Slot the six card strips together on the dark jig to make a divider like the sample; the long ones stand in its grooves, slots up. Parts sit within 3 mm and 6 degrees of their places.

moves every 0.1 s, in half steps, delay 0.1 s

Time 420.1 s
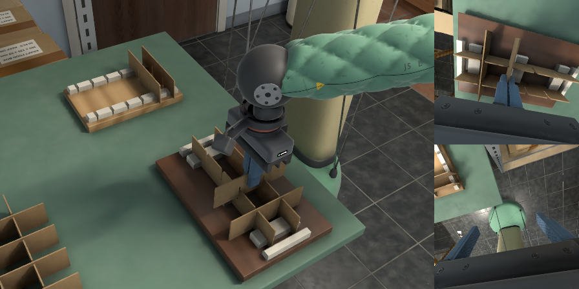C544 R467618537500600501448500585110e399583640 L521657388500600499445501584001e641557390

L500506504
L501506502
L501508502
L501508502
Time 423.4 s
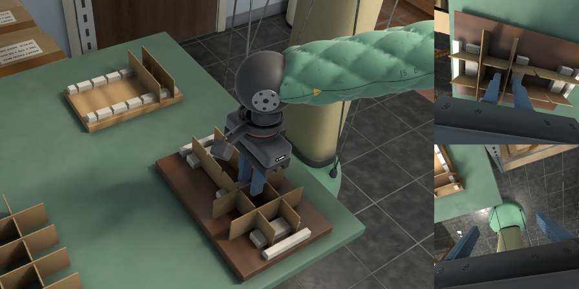C544 R467618537500600501448500585110e399583640 L521658388500600499445501584024e640559390

L498456505500512500500
L492456514500516500500
L486460524500520500500
L478466538500526500500
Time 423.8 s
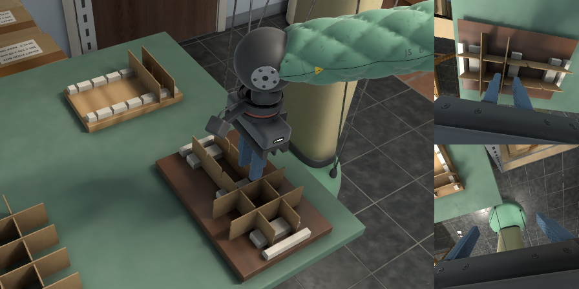C544 R467618537500600501448500585110e399583640 L520649390500600499454501589024e641555390

L470478549500528500500
L464488555500528500500
L461494556500530500500
L460496559500530500500
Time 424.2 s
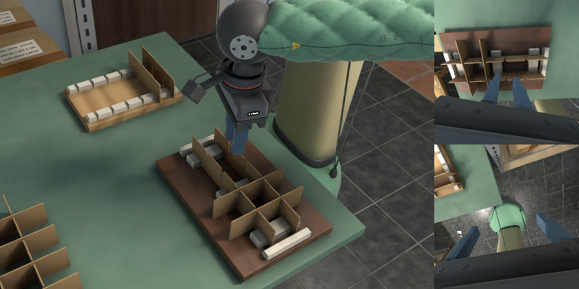C544 R467618537500600501448500585110e399583640 L512646402500600499477501597024e635566390

L459496562500532500500
L457496566500534500500
L457496570500536500500
L454496574500536500500
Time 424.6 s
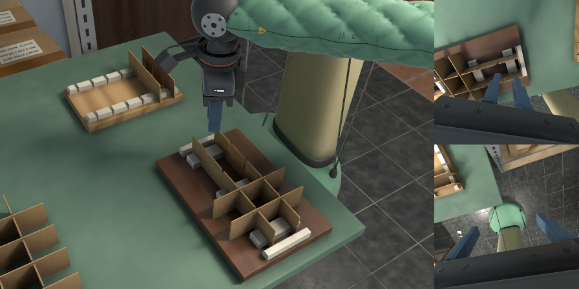C544 R467618537500600501448500585110e399583640 L502645416500600500503500600024e626580391

L454498574500536500500
L456498573500536500500
L455496571498536501500
L455494571500536500500
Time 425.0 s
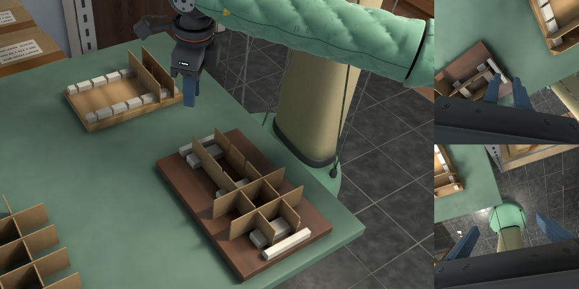C544 R467618537500600501448500585110e399583640 L493645430500600499527501596024e616591392

L454494574500536500500
L454496574500536500500
L457498570500536500500
L458498565500534500500
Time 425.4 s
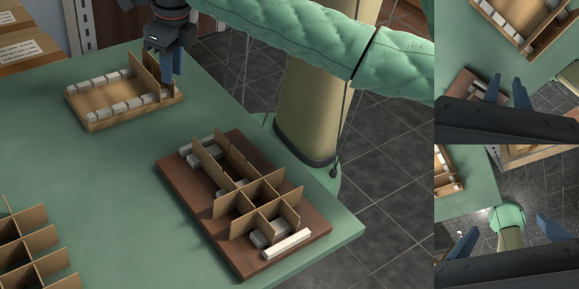C544 R467618537500600501448500585110e399583640 L482645448500600499555501583024e596604396

L458498565501534502500
L460498564501532502500
L462502563500530500500
L467508555500528500500
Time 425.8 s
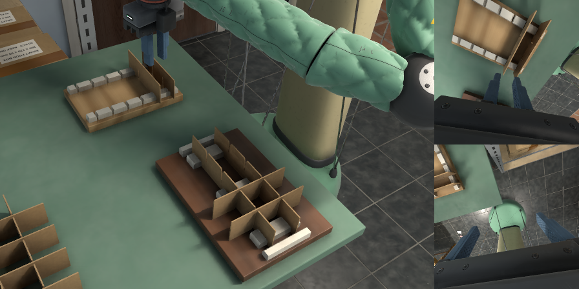C544 R467618537500600501448500585110e399583639 L473646461499600500574500567024e581611399

L468514550500526500500
L476526539500520500500
L485538527500514500500
L493540513
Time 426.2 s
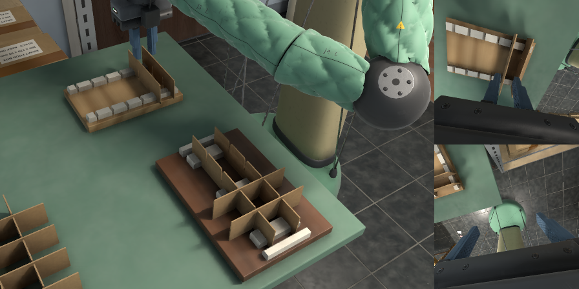C544 R467618537500600501448500585110e399583639 L468652470500600500584500555024e573615403

L498540505
L501536502
L501530502
L501524502
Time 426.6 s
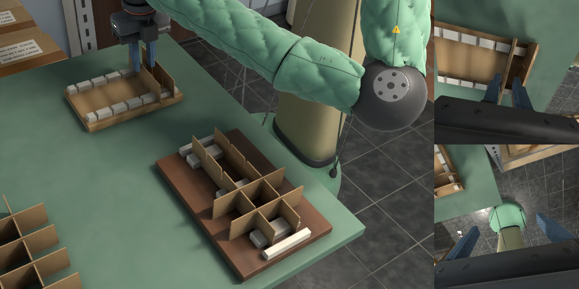C544 R467618537500600501448500585110e399583639 L467659470500600500584500554024e574617405

L501518502
L500512500
L500508500
L500504500
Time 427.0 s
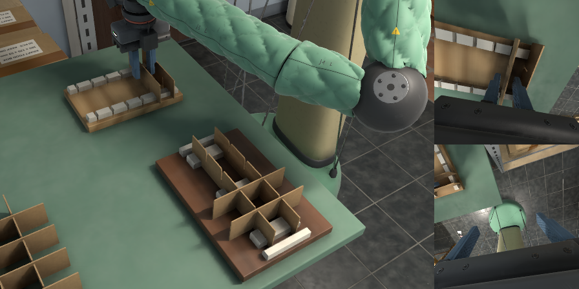C544 R467618537500600501448500585110e399583639 L467664470500600500584500554024e575618405

L501502502
L501500502
hold
hold
L501498502498500501476
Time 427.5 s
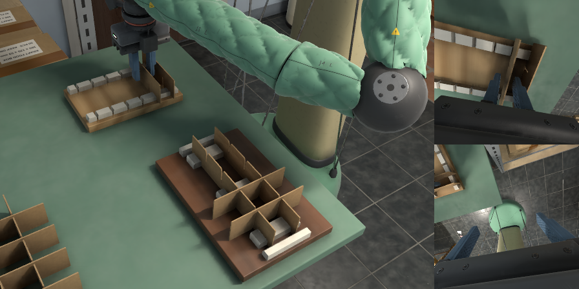C544 R467618537500600501448500585110e399583639 L467664470500600500584500554024e575618406

hold
hold
hold
hold
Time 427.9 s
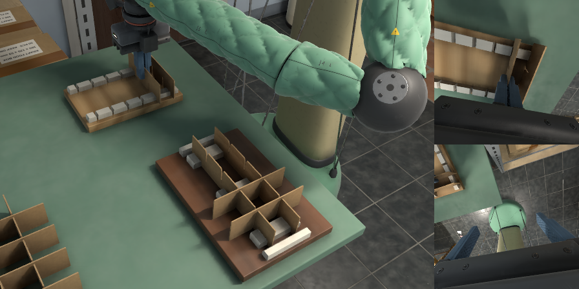C544 R467618537500600501448500585110e399583639 L467665470499600499584501554002e575618406

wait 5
L503496501
hold
L500494500
L500490500
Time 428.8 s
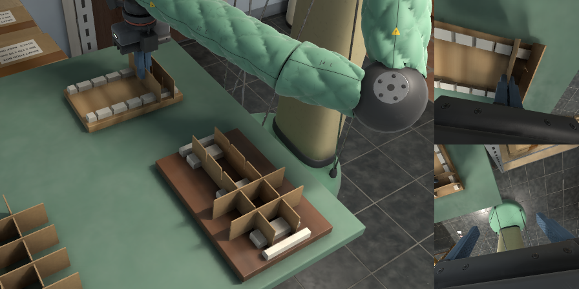C544 R467618537500600501448500585110e399583639 L467664470499600499584501554001e575618406

L501484502
L501482502
L501478502
L501472502
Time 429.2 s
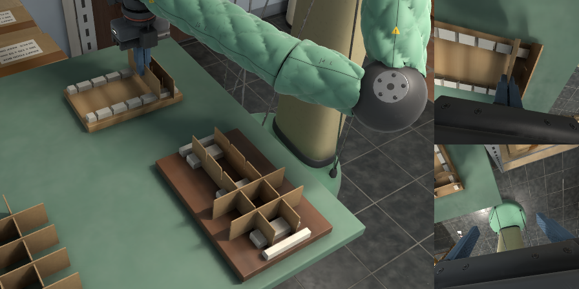C544 R467618537500600501448500585110e399583639 L467661470499600499584501554001e574617405

L501468502
L503464501
L503460501
L503458501
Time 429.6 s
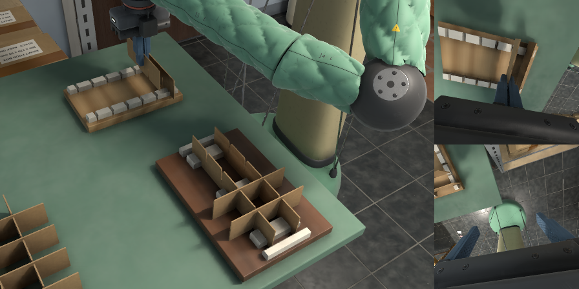C544 R467618537500600501448500585110e399583639 L467653470499600499584501554001e573615404

L504454500
L506452494500496500500
L513454481500484500500e501468477
L522460469502474499500e514452464
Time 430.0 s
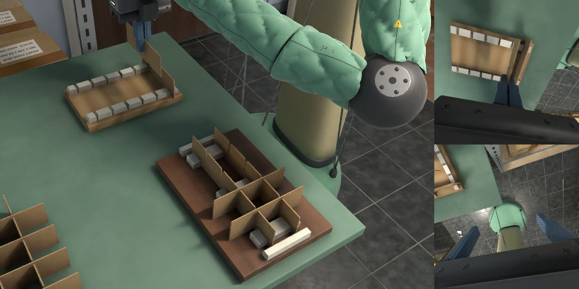C544 R467618537500600501448500585110e399583639 L468645469499600500582501557001e572613402

L529472458502470499500e533458470
L535486453500468500500
L538492449500468500500
L540496448500466500500
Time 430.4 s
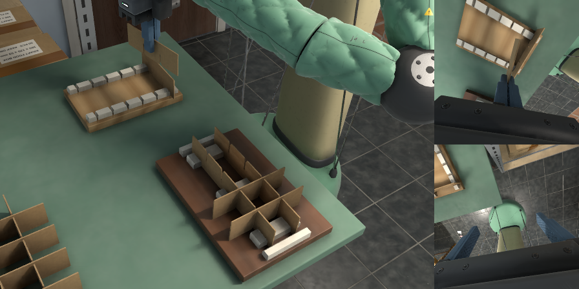C544 R467618537500600501448500585110e399583639 L474640459499600500567501574001e580604396

L539498446500464500500
L540498448500466500500
L539498443499464498500
L538498442497464499500
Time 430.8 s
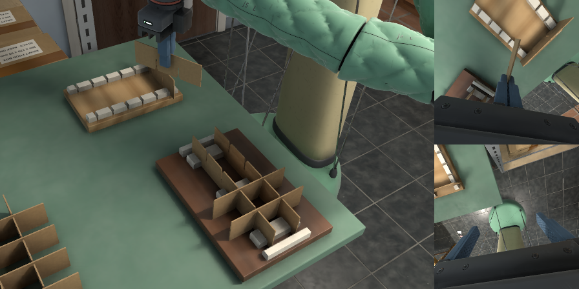C544 R467618537500600501448500585110e399583639 L483640446499600500545500589001e594599393

L539496443498464501500
L542494444500464500500
L540496445500464500500
L540498445500464500500
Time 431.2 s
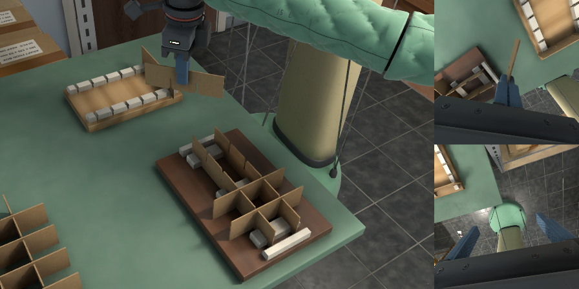C544 R467618537500600501448500585110e399583640 L491640433500600499518501598001e608590390

L538496449500464500500
L539496451500466500500
L537498452500468500500
L537498452500466500500e536474503
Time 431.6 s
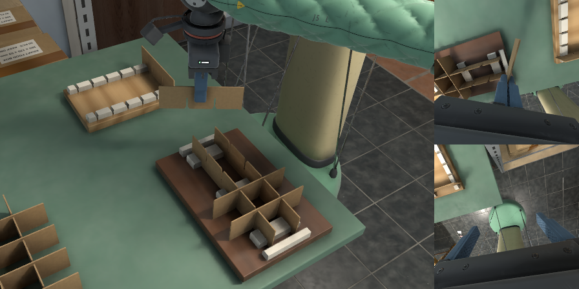C544 R467618537500600501448500585110e399583640 L499640421500600500492500600001e620580389

L534498454497468499500
L533500456497470499500
L531498457500472500500
L530500460500474500500
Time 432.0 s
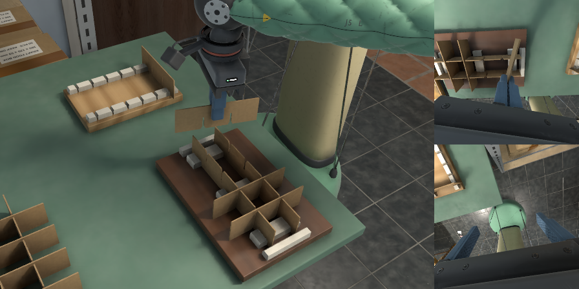C544 R467618537500600501448500585110e399583640 L507640410500600499468501595001e629572389

L527504462500476500500
L524508468500478500500
L519510473498480501500
L517514481498484501500
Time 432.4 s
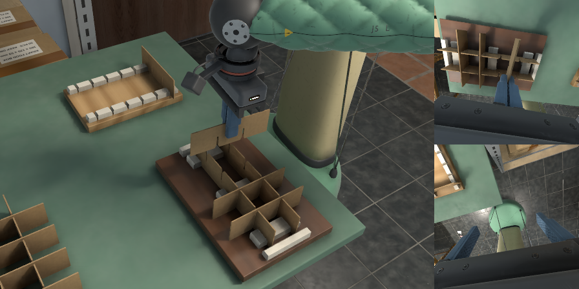C544 R467618537500600501448500585110e399583640 L512643401500600499450501587001e636562389

L514518488500488500500
L508518493
L503516498
L503514501
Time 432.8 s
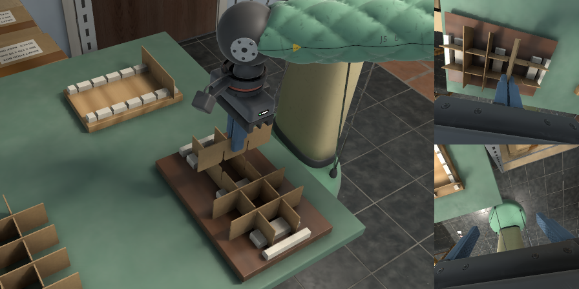C544 R467618537500600501448500585110e399583640 L514647399500600499445501584001e637561389

L501510502
L502504503
L500500504
L499498503
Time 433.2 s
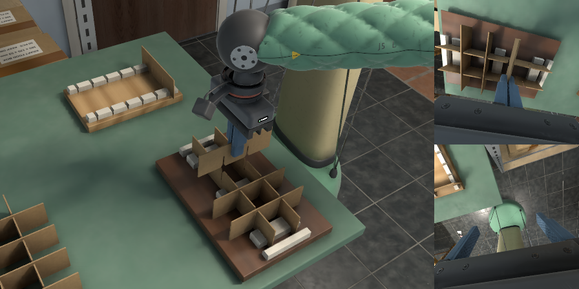C544 R467618537500600501448500585110e399583640 L514649399500600499446501584001e637563390

hold
hold
L501498502
hold
hold
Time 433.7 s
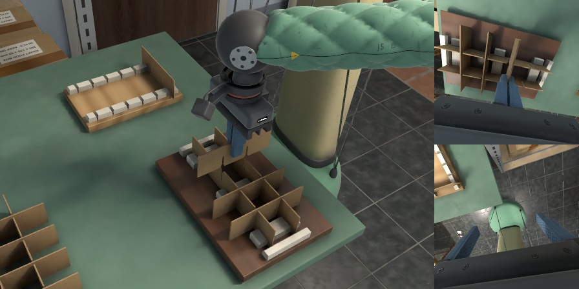C544 R467618537500600501448500585110e399583640 L514650399500600499446501584001e637563390

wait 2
L502498503
L502500503
L502500503
L502500503
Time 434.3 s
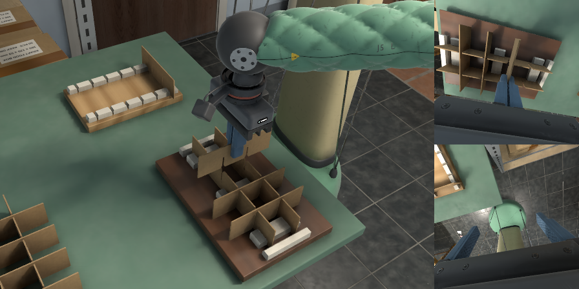C544 R467618537500600501448500585110e399583640 L514650399500600499446501584001e637563390

L502502503
L501504502
L501506502
L502506503
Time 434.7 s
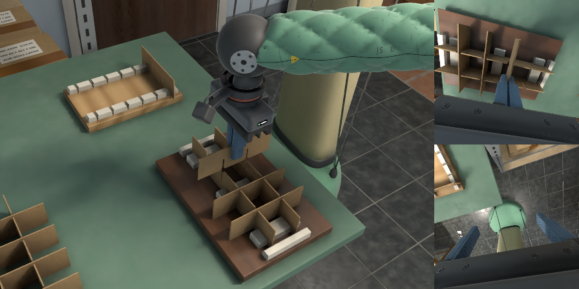C544 R467618537500600501448500585110e399583640 L514651399500600499446501584001e637564390

L502508503
L502508503
L502508503
L501508502
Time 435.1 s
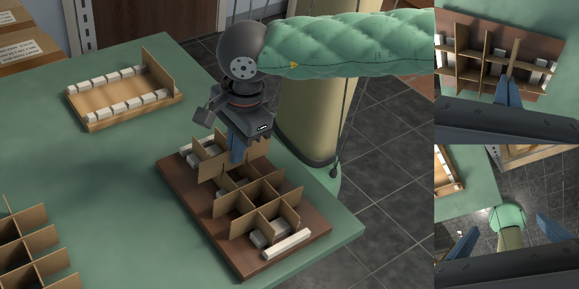C544 R467618537500600501448500585110e399583640 L514654399500600499446501584001e637565390

L501510502
L501510502
L501508502
L501508502
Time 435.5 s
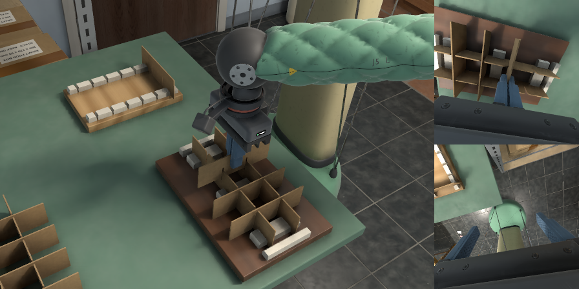C544 R467618537500600501448500585110e399583640 L514657399500600499446501584001e636567390

L501508502
L502506503
L502506503
L502508503
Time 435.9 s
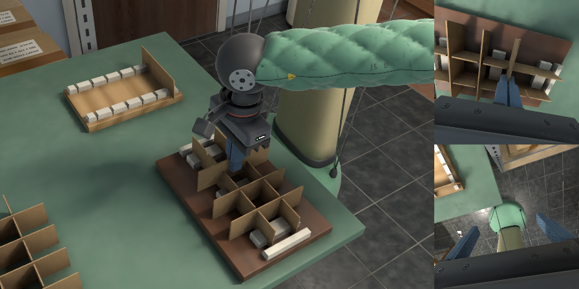C544 R467618537500600501448500585110e399583640 L514659399500600499446501584001e636568391

L501508502
L501508502
L501508502
L501508502
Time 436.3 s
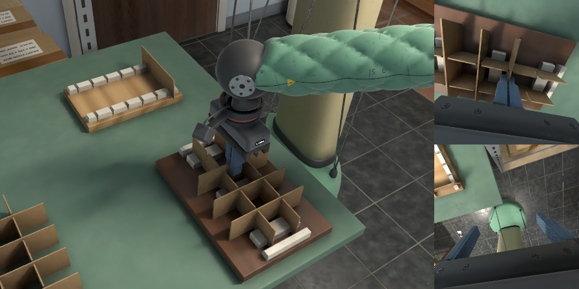C544 R467618537500600501448500585110e399583640 L515662399500600499446501584001e636569391

L499506503
L501504502
L501502502
L501502502
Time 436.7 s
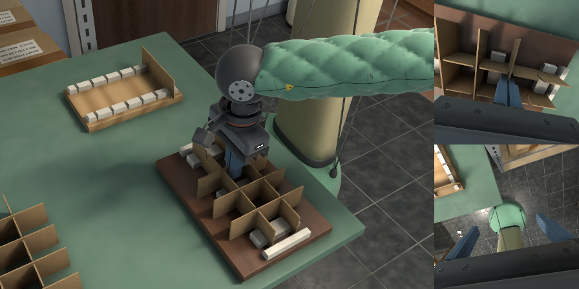C544 R467618537500600501448500585110e399583640 L515664399500600499446501584001e636571391

hold
L499500503
hold
hold
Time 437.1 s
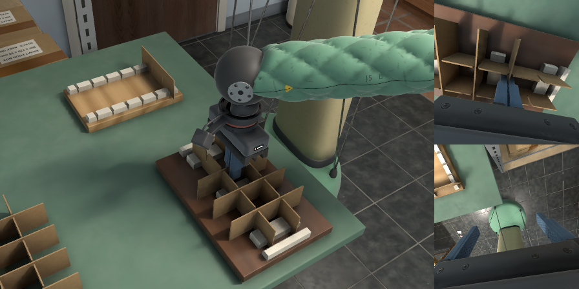C544 R467618537500600501448500585110e399583640 L514664399501600499446501584001e635572391

hold
L501500502500498500523
L501498502
hold
L501496502
hold
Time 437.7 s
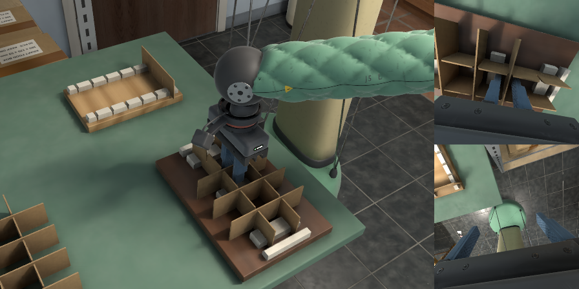C544 R467618537500600501448500585110e399583640 L514664399501600500445501584024e635572391

L500492504
hold
L501494502
L501492502
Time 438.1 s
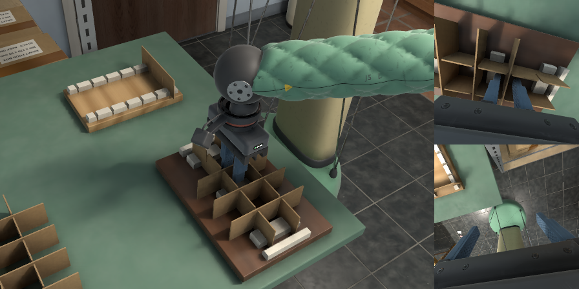C544 R467618537500600501448500585110e399583640 L514664399501600500445501583024e635572391

L501488502
L501484502
L499480503
L500476504
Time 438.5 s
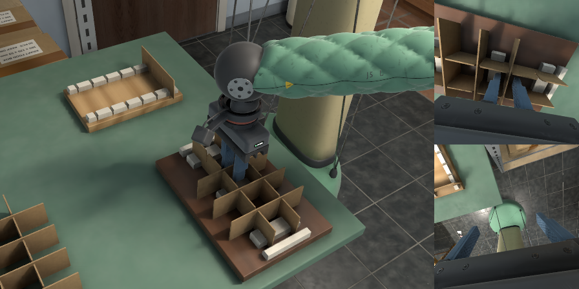C544 R467618537500600501448500585110e399583640 L514662399501600500445501583024e635570391

L502472503
L502468503500502500500
L501466502500506500500
L501462506500512500500
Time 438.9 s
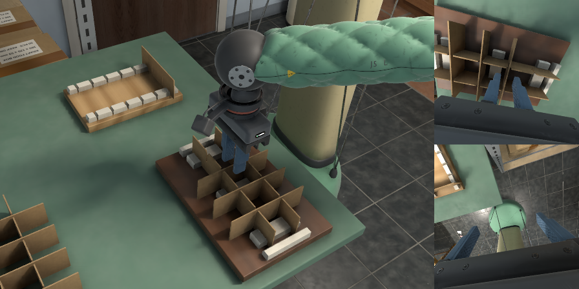C544 R467618537500600501448500585110e399583640 L514656399500600500445501584024e636567390

L497458515500518500500
L489460525498524501500
L480466534498526501500
L477478545500526500500
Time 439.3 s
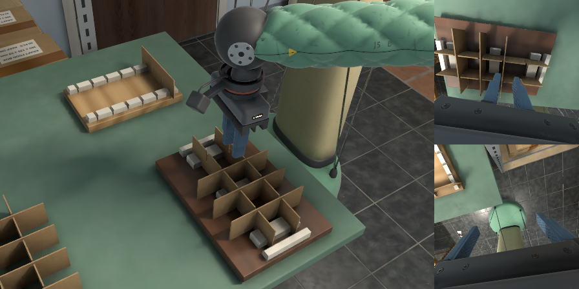C544 R467618537500600501448500585110e399583640 L513648403500600499459501591024e635565390

L474486551500528500500
L471492555500530500500
L471496558500532500500
L470496561500534500500
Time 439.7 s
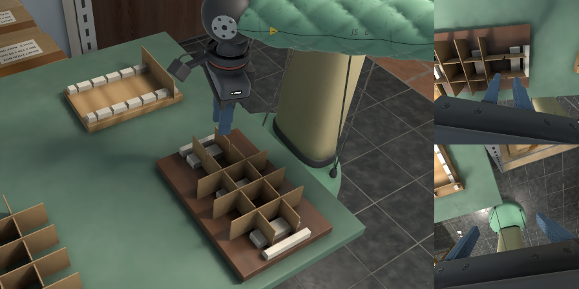C544 R467618537500600501448500585110e399583640 L507645412500600499477501597024e631572390

L469496563500534500500
L468496562500534500500
L467496564500534500500
L466496567500536500500
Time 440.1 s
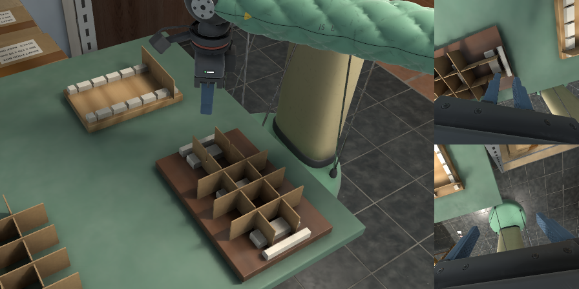C544 R467618537500600501448500585110e399583640 L500645425500600499503501600024e622583391

L465498568500538500500
L466496567500536500500
L466494567500536500500
L465496565500536500500
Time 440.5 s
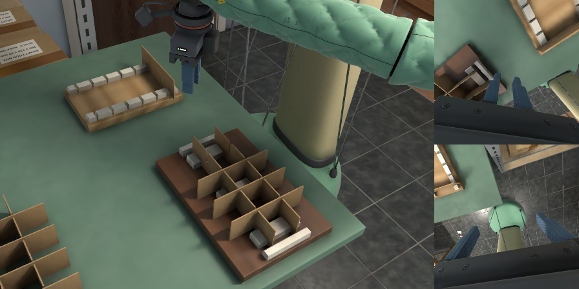C544 R467618537500600501448500585110e399583640 L492645442499600499534501594024e607597393

L465498563500534500500
L468498562500534500500
L471500562500534500500
L470498561500532500500
